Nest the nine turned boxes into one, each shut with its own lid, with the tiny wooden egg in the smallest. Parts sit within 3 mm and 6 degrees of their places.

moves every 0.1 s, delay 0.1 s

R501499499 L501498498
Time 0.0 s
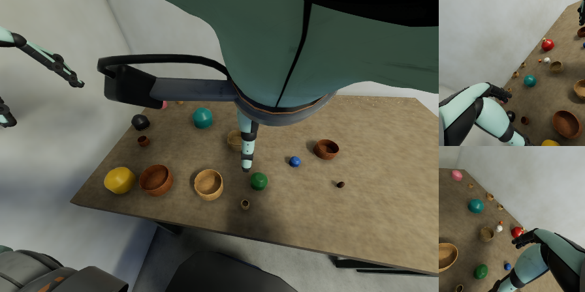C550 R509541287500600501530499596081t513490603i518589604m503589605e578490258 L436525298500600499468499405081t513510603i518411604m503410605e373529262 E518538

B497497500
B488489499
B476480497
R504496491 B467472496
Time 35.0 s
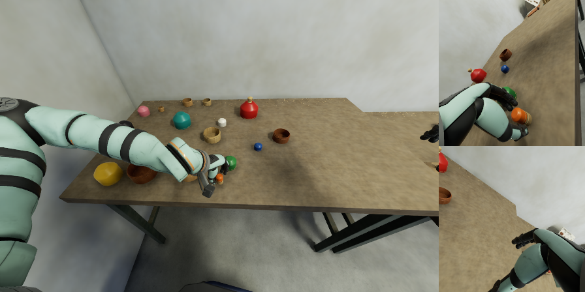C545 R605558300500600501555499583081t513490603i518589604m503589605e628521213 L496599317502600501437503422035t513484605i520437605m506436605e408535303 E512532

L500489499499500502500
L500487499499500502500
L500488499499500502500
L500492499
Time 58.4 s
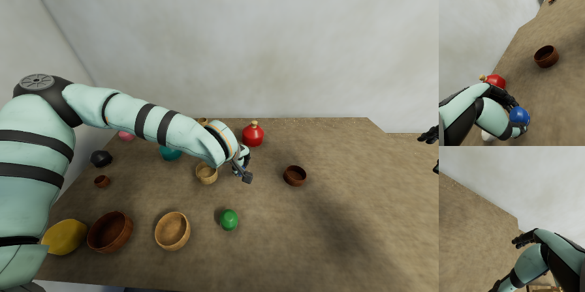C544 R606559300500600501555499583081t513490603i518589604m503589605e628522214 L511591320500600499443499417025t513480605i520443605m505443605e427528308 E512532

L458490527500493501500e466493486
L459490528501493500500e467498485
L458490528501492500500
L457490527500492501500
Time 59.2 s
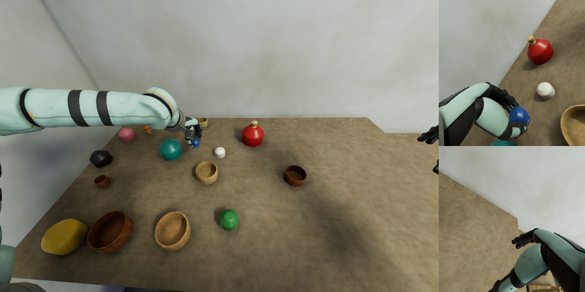C544 R606559301500600501555499583081t513490603i518589604m503589605e628522214 L474584346500600499464499407025t513480605i520443605m505443605e399526294 E512532

L458493527501492500500
L457493527500492501500
L457494527500492501500
L457495527501492500500
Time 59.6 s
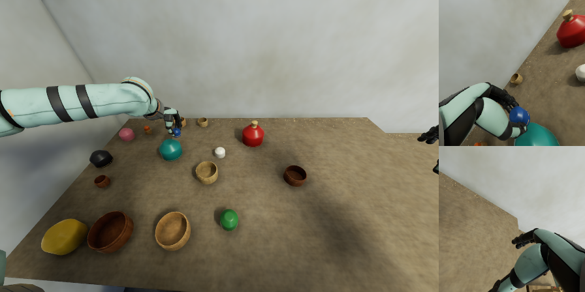C544 R606559301500600501555499583081t513490603i518589604m503589605e629522214 L455582358500600499476499403025t513480605i520443605m505443605e392527289 E512532

L458495528501492500500
L459495528501493501500e500501500
L459498527501492501500e503500503
L459500527501492500500
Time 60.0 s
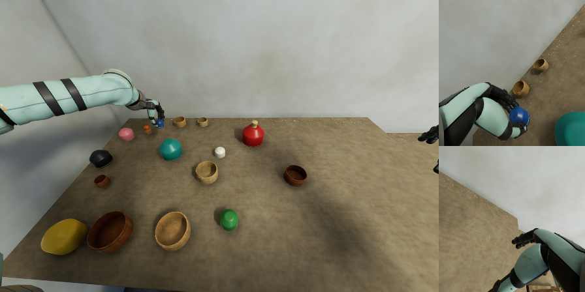C544 R606559300500600501555499583081t513490603i518589604m503589605e629521214 L436580371500600499487499401025t513480604i520443605m505443605e390528287 E512532

L458503527501492500500
L459508527501492500500
L464514523501493501500
L472518518501495501500
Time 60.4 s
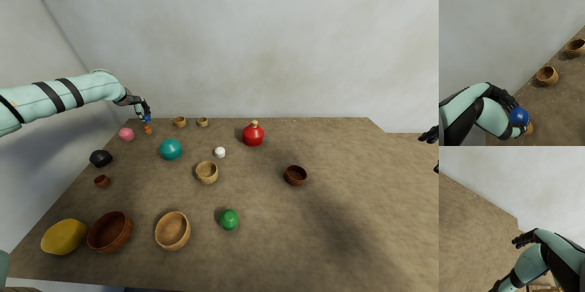C544 R606559300500600502555499583081t513490603i518589604m503589605e629522214 L417583384501600499500499400025t513480605i520443605m505443605e391531289 E512532

L483519511501497501500
L493516504
L499508500
L500501499
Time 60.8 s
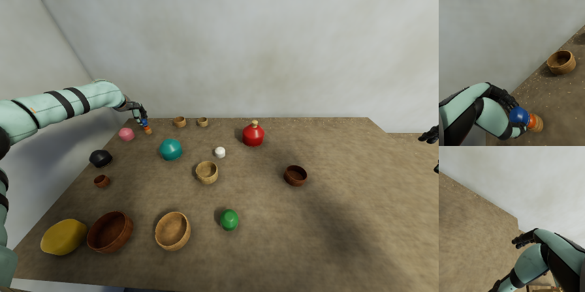C544 R606559300500600501555499583081t513490603i518589604m503589605e629522213 L410591388500600500503500400025t513480604i520443605m505443605e393536292 E512532

hold
hold
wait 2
L501498498
L502498498
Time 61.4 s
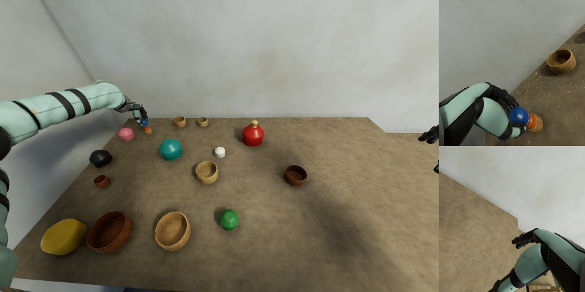C544 R606559300500600501555499583081t513490603i518589604m503589605e629522213 L410592388500600500503500400025t513480604i520443605m505443605e393536293 E512532

hold
hold
hold
L501503498499500499500
L501507498499500498500
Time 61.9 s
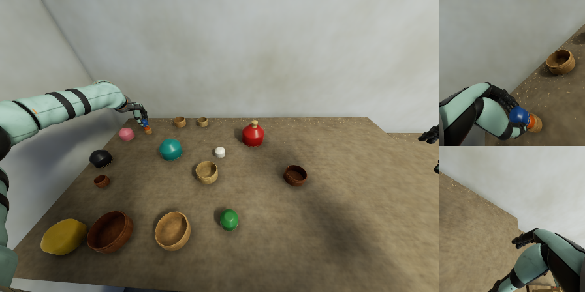C544 R606559300500600501555499583081t513490603i518589604m503589605e629522213 L411592388500600500503500400025t513480604i520443605m505443605e393536293 E512532

L500510499
L500510499
L500505498
L500501498
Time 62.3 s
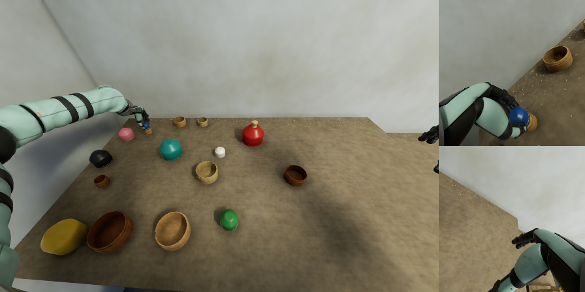C544 R606559300500600501555499583081t513490603i518589604m503589605e629522213 L411596388502600499503499400025t513480604i520443605m505443605e394538293 E512532

hold
hold
L500498500t500484496i499509498m500507498
L499499501t501476492i498513496m499511496
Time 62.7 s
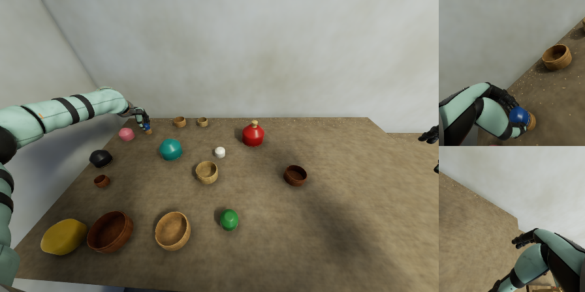C544 R606559300500600501555499583081t513490603i518589604m503589605e629522214 L411597388502600499503499400025t513480604i520443605m505443605e394538293 E512532

L499501500t502472490i498515495m499513495
L500501499i498515495m499514494
L500501499t503472490
L500503498
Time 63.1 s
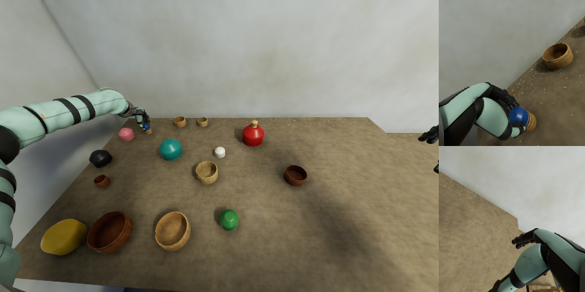C544 R606559300500600501555499583081t513490603i518589604m503589605e629522214 L411598388502600499503499400023t512480604i521444605m504444605e394539294 E512532

L500505498
L500506499
L501507498
L500508498
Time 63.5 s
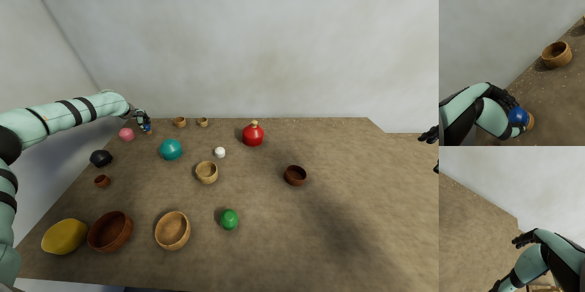C544 R606559301500600502555499583081t513490603i518589604m503589605e628522214 L411599389502600500503500400023t512480604i521444605m504444604e394540294 E512532

hold
hold
hold
L499501499t504476492i498513497m501511497
L499497499t504479493i498511497m501509497
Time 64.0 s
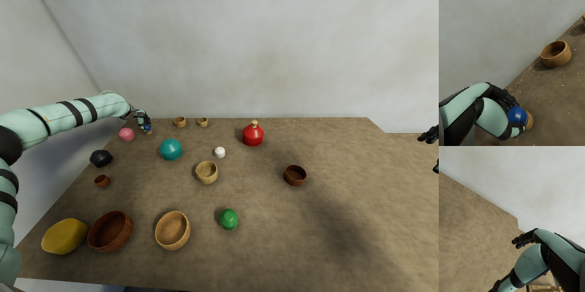C544 R606559301500600501555499583081t513490603i518589604m503589605e628522214 L411600389502600500503500400023t512479604i521444605m504444604e394540294 E512532

L501492498t503481495i498510498m501508498
L503485495t503483495
L506475492t502484496i498509498m500508498e499486497
L508469489t502485496
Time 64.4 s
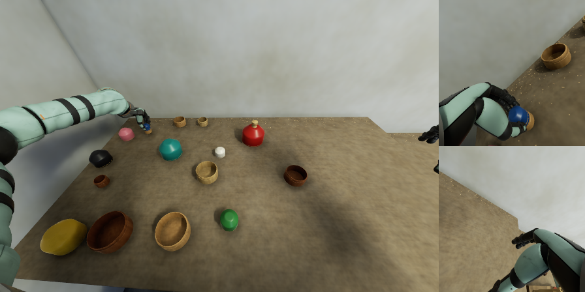C545 R606559300500600501555499583081t513490603i518589604m503589605e629521213 L412597387502600499503499400024t513480604i521443606m505443605e393538292 E512532

L510468488t501486496m500507497
L510471488
L510480489t501486497
L508489491i498508497m500506498
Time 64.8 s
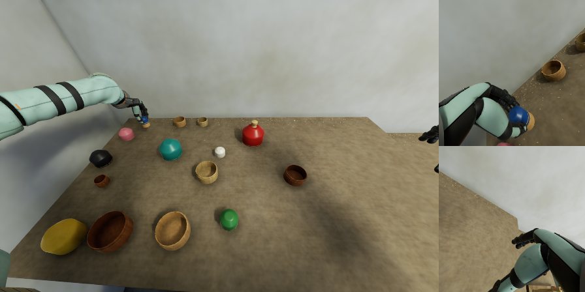C544 R606559300500600501555499583081t513490603i518589604m503589605e628522214 L415584383501600500503500400024t513480604i521444606m505443605e391531289 E512532

L505494494t501486497
hold
Li498507498
hold
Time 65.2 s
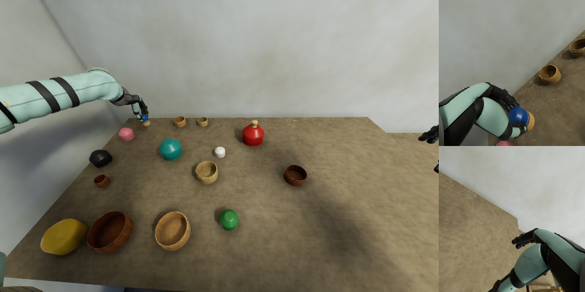C544 R606559300500600501555499583081t513490603i518589604m503589605e629522214 L418581381502600499503499400025t513481605i521444605m505444605e390530288 E512532

B500500501
B502500510
B506501527
B509502543
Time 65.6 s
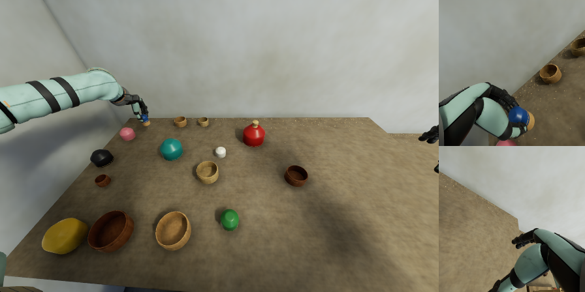C544 R606559300500600502555499583081t513490603i518589604m503589605e628522214 L418581381502600499503499400025t513481605i520444605m505444605e390530288 E512532

B511503554
B511503559
B511503557
B510503548
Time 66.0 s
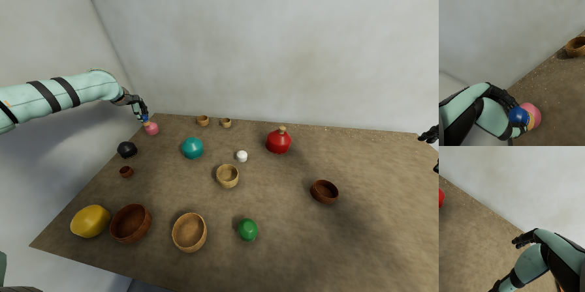C545 R606559300500600501555499583081t513490603i518589604m503589605e628521213 L418582381502600499503499400025t513481605i520444605m505444605e390530287 E512532

B506502533
B502500515
hold
hold
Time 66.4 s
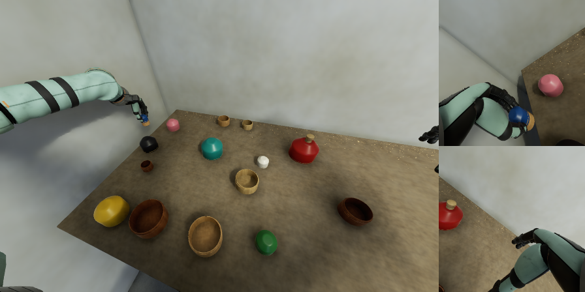C545 R606559300500600501556499583081t513490603i518589604m503589605e629521213 L418582380502600499503499400025t513481605i520444605m505444605e391530287 E512532

hold
hold
hold
hold
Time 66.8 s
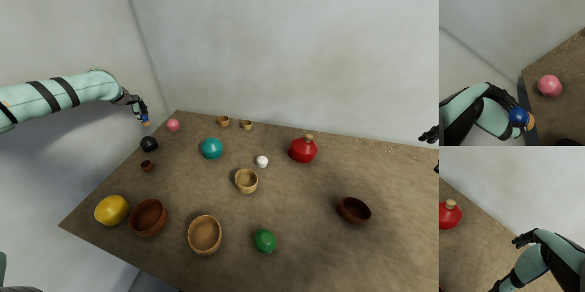C544 R606559300500600501555499583081t513490603i518589604m503589605e628522214 L418581381502600499503499400025t513481605i520444605m505444605e390530288 E512532

hold
L502496492
L504495484
L506493476
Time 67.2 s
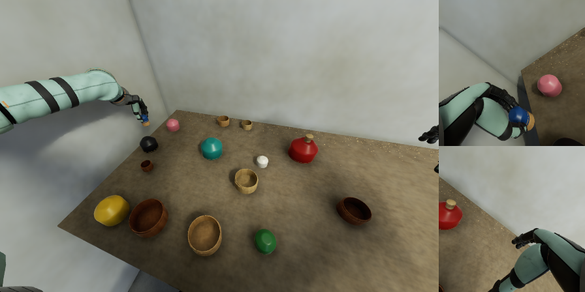C544 R606559300500600501555499583081t513490603i518589604m503589605e628522213 L418581379502600499503499400025t513481605i520444605m505444605e390529287 E512532

L508492469
L509493461500499501500
L510495455
L511497454
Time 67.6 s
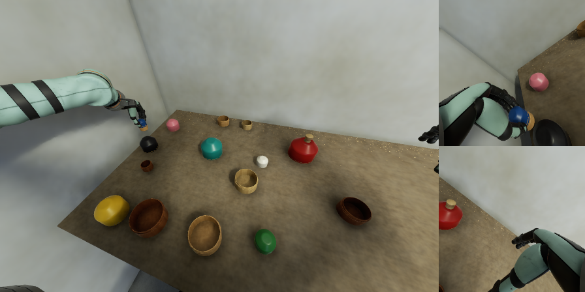C544 R606559300500600501555499583081t513490603i518589604m503589605e629522213 L421579366501600500504500400025t513481605i520444605m505444605e383527278 E512532

L511500454500500500500
L511506456
L510512459499500501500
L509517466
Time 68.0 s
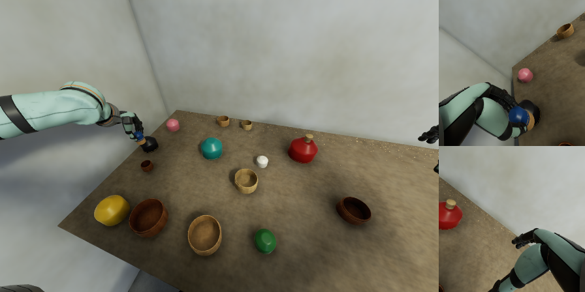C544 R606559300500600501555499583081t513490603i518589604m503589605e629522214 L426580347500600502504502400025t513481605i520444605m505444605e377526266 E512532

L506520474
L503518484
L502514492
L501507496
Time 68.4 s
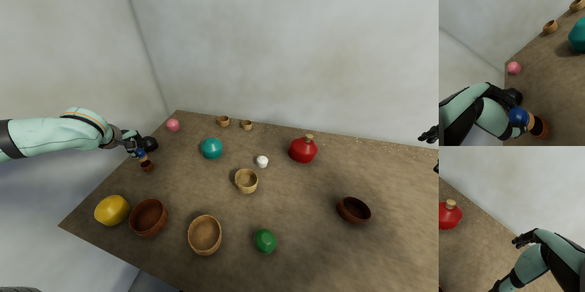C544 R606559301500600501555499583081t513490603i518589604m503589605e629522214 L429588335499600501504501400025t513481605i520444605m505444605e375527262 E512532

hold
hold
hold
hold
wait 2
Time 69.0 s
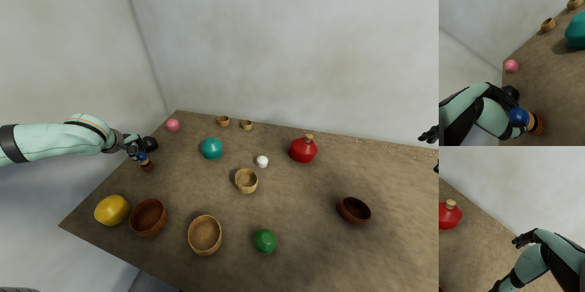C544 R606559301500600501555499583081t513490603i518589604m503589605e629522214 L429590335499600500504500400025t513481605i520444605m505444605e375527263 E512532

hold
L499501499
L499505499501499500500
L500509499
L501513499
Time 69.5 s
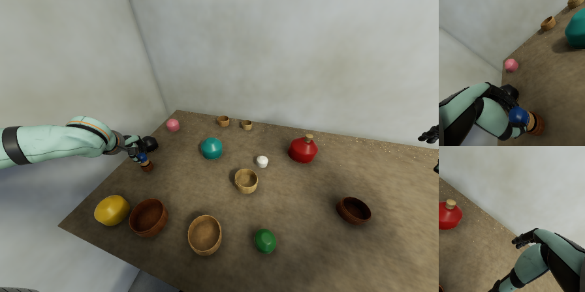C544 R606559301500600501555499583081t513490603i518589604m503589605e629522214 L429592335499600501505501400025t513481605i520444605m505444605e375528263 E512532

L500514499t500486497m500505499
L499511499t500490498i500505499m500504499
L500505499t500496500i500502500m500501500
Lt501501500i500499500m500500499
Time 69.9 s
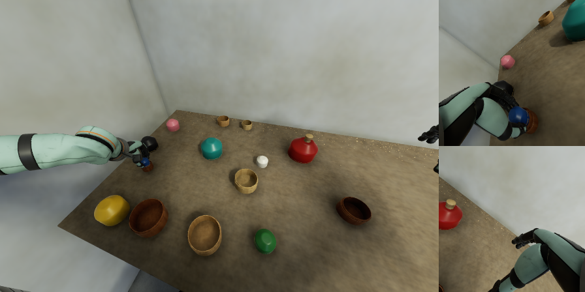C544 R606559300500600501555499583081t513490603i518589604m503589605e629522214 L429598335499600501505501400025t513481605i520443605m505443605e376529265 E512532

L500499499t501501500i499499500m500499500
Lt501502500i499498500m500498500
Lt500502500i500497500m500497500
Lt500505500i500493500m500494500
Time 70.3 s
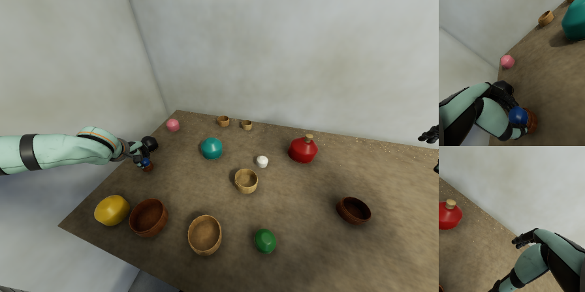C544 R606559301500600501555499583081t513490603i518589604m503589605e629522214 L429598335499600501505501400030t513483605i520441606m505441605e376529265 E512532

Lt500509500i500489500m500489500
hold
hold
Lt500502500
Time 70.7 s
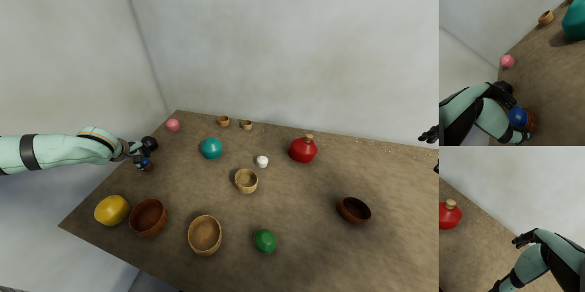C544 R606559301500600501555499583081t513490603i518589604m503589605e629522214 L429598335499600501505501400048t513491605i520431606m505431605e376529265 E512532

Lm500499500
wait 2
L508496499500502501500
L517494500500503501500
L528491500500505500500
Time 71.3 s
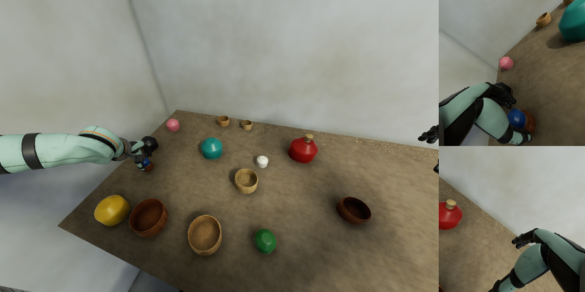C544 R606559301500600501555499583081t513490603i518589604m503589605e629522214 L432598335498600501503501400050t513492605i520430606m505430605e376529266 E512532

L537488500500507499500t500503500i500496500m500496500e514496524
L542486500500507500500t500506500i500493500m500493500
L546483500500508500500
L548483499500509500500
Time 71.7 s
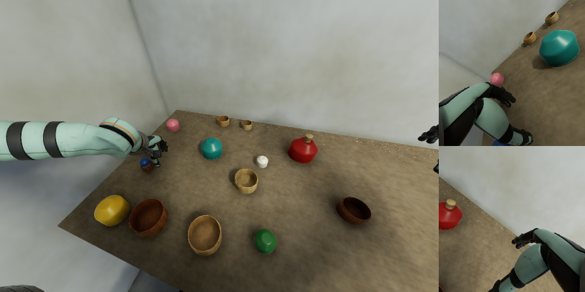C544 R606559301500600501555499583081t513490603i518589604m503589605e629522214 L448593335498600501493501400058t513496605i520425606m505425605e382528276 E512532

L548483499500508500500
L548484499499508499500
L549486498499509499500
L549487499500509499500
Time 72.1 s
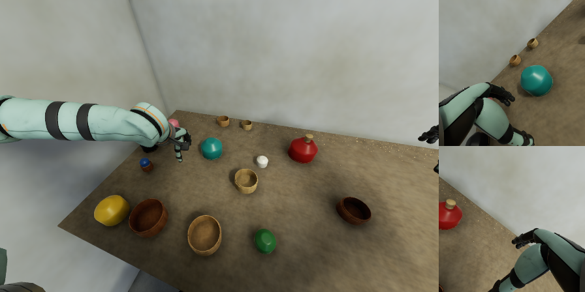C544 R606559300500600501556499583081t513490603i518589604m503589605e628522214 L470586335499600500480500402063t513498605i520423606m505423605e394525290 E512532

L549489500500509499500e539493524
L550489500500509500500
L550489500500508499500
L551490499500508499500
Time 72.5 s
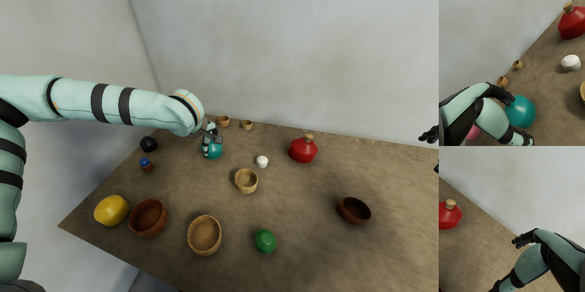C544 R606559300500600501556499583081t513490603i518589604m503589605e628522214 L493581335498600499467499406063t513498605i520423606m505423605e411522300 E512532

L551492499500509499500
L550495499501509499500
L549499499501509499500
L546506500500509499500
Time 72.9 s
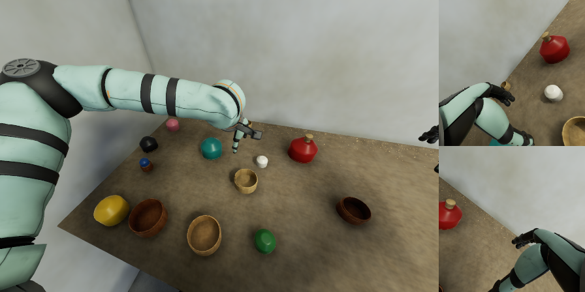C544 R605559300500600501556499583081t513490603i518589604m503589605e628522214 L516579335498600499455499411063t513498605i520423606m505423605e430522307 E512532

L542514500500508499500
L532523500500506499500
L521530500501504499500
L510526500501502498500
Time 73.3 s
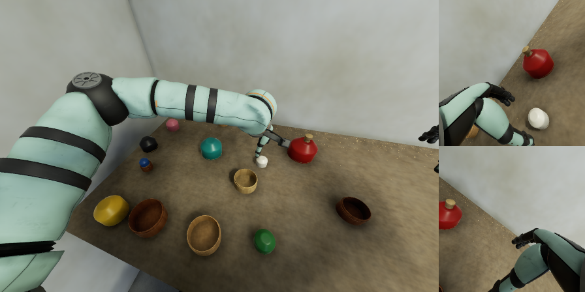C544 R605559300500600501556499583081t513490603i518589604m503589605e628522214 L533587335498600498446498416063t513498605i520423606m505423605e446528310 E512532

L502519500
L499510499
hold
hold
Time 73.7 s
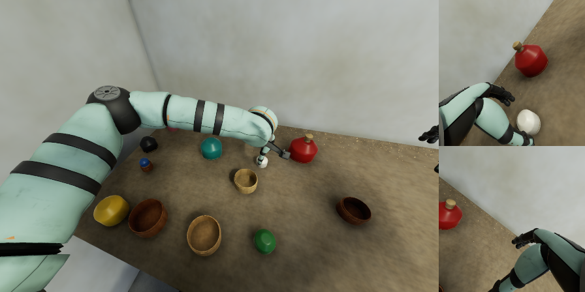C544 R605559300500600501555499583081t513490603i518589604m503589605e628522213 L536595335499600499445499417063t513498605i520423606m505423605e449535311 E512532

hold
hold
hold
L497499500
hold
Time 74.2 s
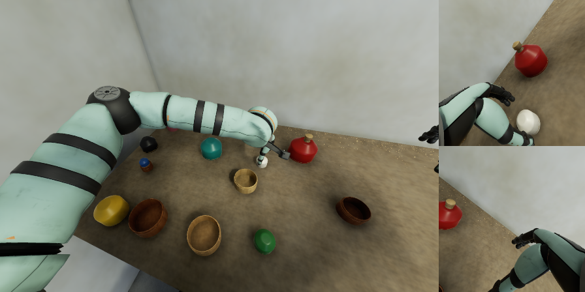C544 R605559300500600501555499583081t513490603i518589604m503589605e628522214 L536595335499600499445499417063t513498605i520423606m505423605e449535311 E512532

hold
hold
L498506500t500497500i500504500m500505500
L498514500
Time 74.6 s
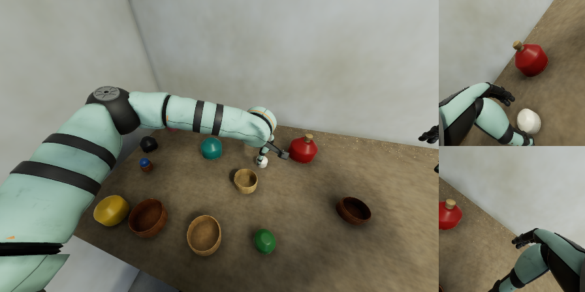C544 R605559300500600501555499583081t513490603i518589604m503589605e628522214 L535595335499600499445499417063t513498605i520423606m505423605e448535312 E512532

L498516500m500505500
L499514499t500497500i500503500m500503500
L499507499
Lt500497500
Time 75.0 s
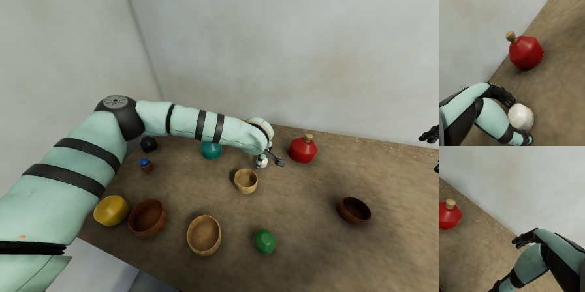C544 R605559300500600501555499583081t513490603i518589604m503589605e628521213 L535603335499600499445499417054t513495605i520428606m505429605e449539312 E512532

Lt499500500m500501500
Lt500496500i500502500m500503500
L499499499t500497500i500503500
Li500504500m500505500
Lt500497500i500504500m500505500
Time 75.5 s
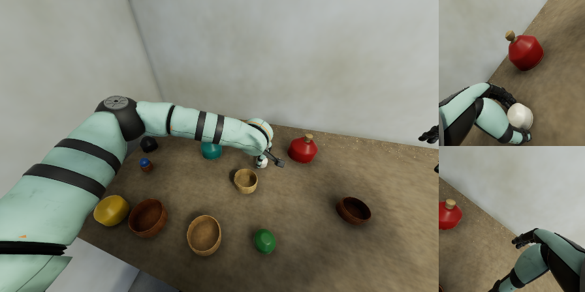C544 R605559300500600501555499583081t513490603i518589604m503589605e628522214 L535603335499600499445499417048t513491605i520431606m505432605e449540312 E512532

Lt500496500i500505500m500505500
Li500505500m500505500
Lt500496500i500506500m500505500
Lt500495500i500506500m500505500
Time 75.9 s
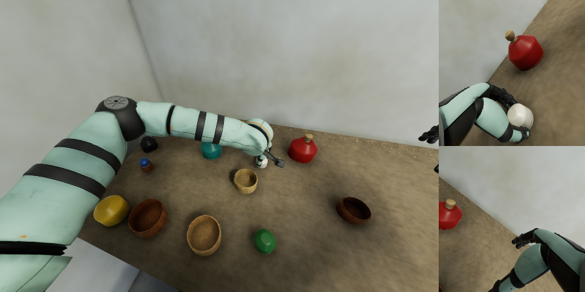C544 R605559300500600501555499583081t513490603i518589604m503589605e628522214 L535603335499600499445499417038t513488605i520437606m505438605e449540312 E512532

Lt499500500i500506500m500505500
Lt500496499i500502499m500501499
Lt500490498i500503498m500503498
Lt501483497i500505498m500504498
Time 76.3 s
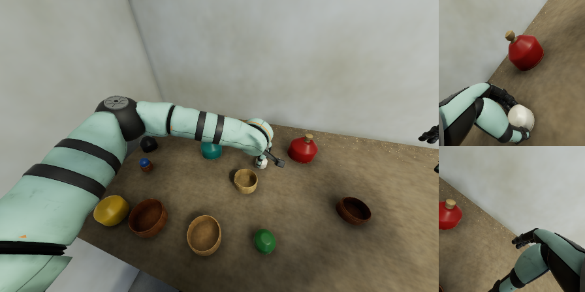C544 R605559300500600501555499583081t513490603i518589604m503589605e628522214 L535603335499600499445499417036t513488605i520440605m505440605e449540312 E512532

Li499506499
Li499508499m500507498
hold
Lt502486498
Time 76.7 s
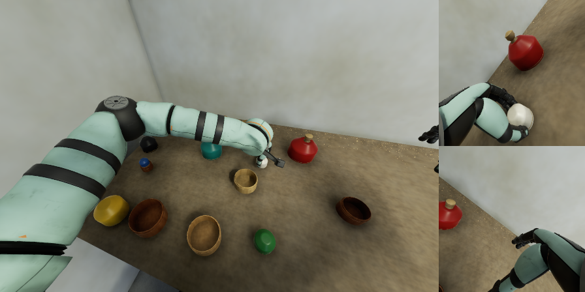C544 R605559300500600501555499583081t513490603i518589604m503589605e628522213 L535603335499600499445499417034t513486604i520439605m505440605e449540312 E512532

hold
hold
L498491499
L498484499e500490499
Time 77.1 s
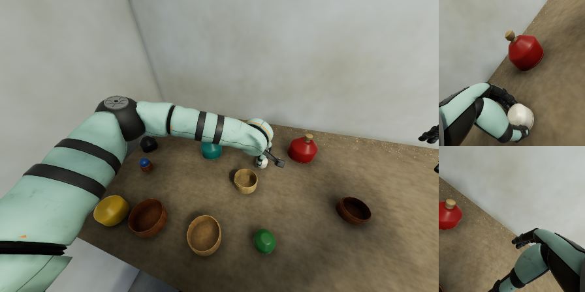C544 R605559300500600501555499583081t513490603i518589604m503589605e628522213 L535602335499600499445499417034t513486605i520439605m505440605e449540312 E512532

L499482499e501487498
L499483499e501490498
L499489499e500495499
Le501500500
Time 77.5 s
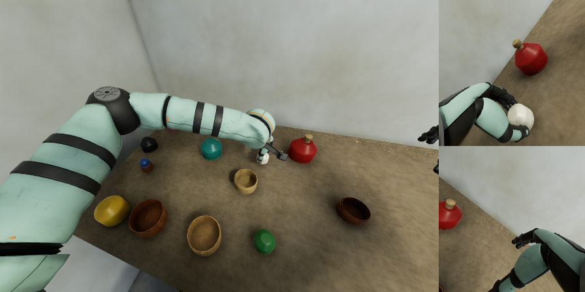C544 R605559300500600501556499583081t513490603i518589604m503589605e628522214 L535596336499600499445499417034t513486605i520439605m505440605e448535312 E512532

hold
hold
L490495499500499500500
L480492499500498500500
